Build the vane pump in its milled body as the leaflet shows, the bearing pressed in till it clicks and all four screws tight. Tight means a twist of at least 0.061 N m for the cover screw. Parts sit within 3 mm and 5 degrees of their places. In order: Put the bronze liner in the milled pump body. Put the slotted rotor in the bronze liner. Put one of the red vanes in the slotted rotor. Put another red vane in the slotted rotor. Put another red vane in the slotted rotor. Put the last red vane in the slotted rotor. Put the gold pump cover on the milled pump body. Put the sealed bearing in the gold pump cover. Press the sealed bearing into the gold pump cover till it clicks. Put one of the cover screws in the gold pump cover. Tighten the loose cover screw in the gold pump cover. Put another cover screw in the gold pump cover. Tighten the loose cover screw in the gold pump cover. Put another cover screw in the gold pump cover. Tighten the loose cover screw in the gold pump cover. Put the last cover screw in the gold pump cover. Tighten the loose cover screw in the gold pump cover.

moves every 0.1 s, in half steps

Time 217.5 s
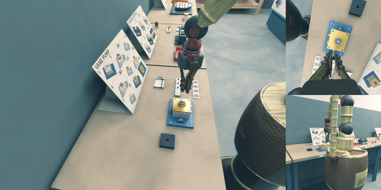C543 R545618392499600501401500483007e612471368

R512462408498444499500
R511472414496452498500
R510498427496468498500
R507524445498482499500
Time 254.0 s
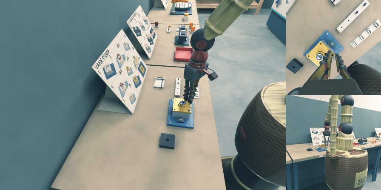C543 R551628388500600500580500560014e608475369

R485500520
R500498494
R508498486
R506496491
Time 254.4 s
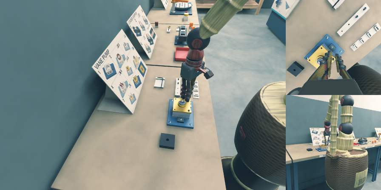C543 R548629391500600500580500560013e607475370

hold
hold
hold
hold
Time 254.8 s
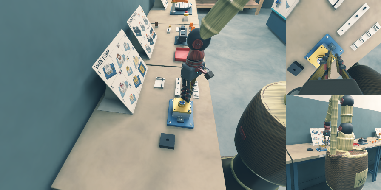C543 R548629391500600500580499560013e607475370

R500498496
R497498490
R506498479
R520498472
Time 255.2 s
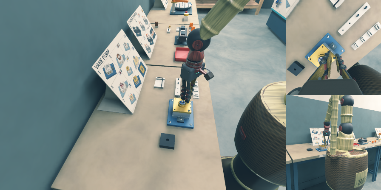C543 R548629389500600501580499560014e607475369

R530500473
R532498485
R513498510
R488498530
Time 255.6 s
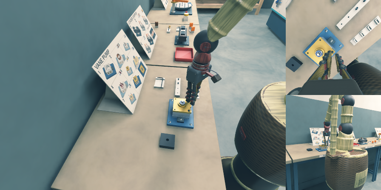C543 R553629386500600501580500560014e610474367

R476498544
R473498545
R480498518
R494500487
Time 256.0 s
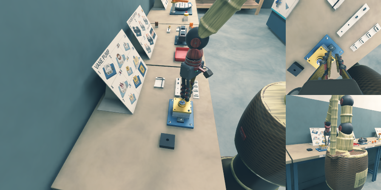C543 R548629392501600499580500560013e606475371

R509498467
R524498462
R540498466
R550498468
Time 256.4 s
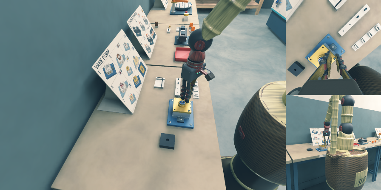C543 R548629389498600502580500560013e610474367

R535498484
R494500521
R475502546
R470500548
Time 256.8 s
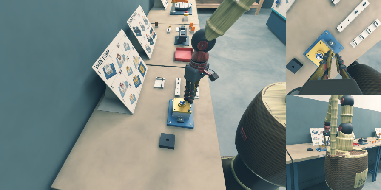C543 R550629389500600500580500560013e608475369

R484500524
R489500506
R498498495
R508498486503498503500
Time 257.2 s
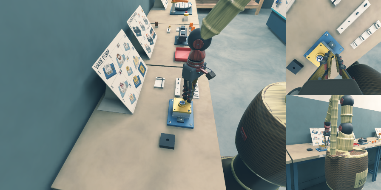C543 R550629389501600499580500560013e607475370

R510498485503488503500
R511498489502474501500
R508498497500456500500
R506498502500444500500
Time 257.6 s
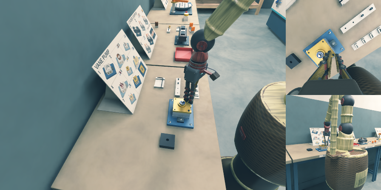C543 R551629387500600500567500574013e609474368

R505498504500450500500
R503498503500462500500
R504500502500480500500
R502502501
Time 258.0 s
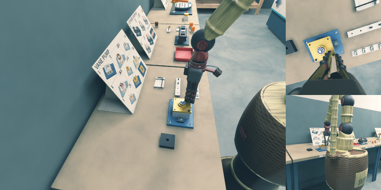C543 R551629388500600500544500590013e609474368

hold
R504502502500500500487
hold
hold
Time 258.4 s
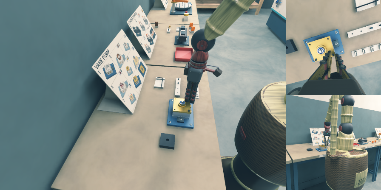C543 R551629388500600500544501590013e609474368

hold
hold
hold
hold
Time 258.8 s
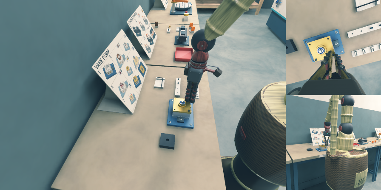C543 R551629388500600500543500590007e609474368

hold
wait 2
R502500501
hold
hold
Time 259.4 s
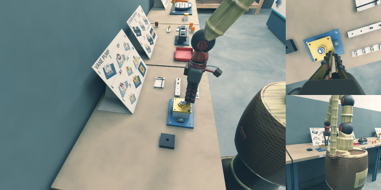C543 R551629388500600500543500590007e609474368

R502500501500514500500
R503500499500530500500
R501500498500546500500
R501500498500558500500
